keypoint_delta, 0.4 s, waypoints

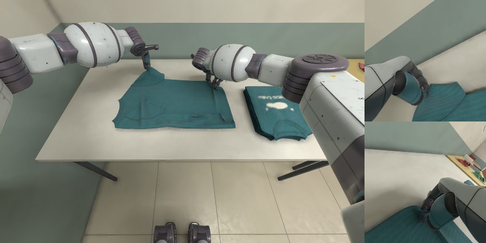R 200 618 711, 2 100 1, 91 -2 42, 2, tips 22 48 151, 30 69 153, 6 72 153. L -219 530 770, 0 100 3, 17 3 -99, 0, tips 21 -55 151, 29 -70 154, 6 -67 153. Base. Head 0 56. Camera 1438, 0 83 56, 100 0 0

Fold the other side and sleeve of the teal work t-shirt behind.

R501502500503500502495500498t500501500i500499499m500500500 L500500500t503482492i500517493m500505497 B500500500 E501500
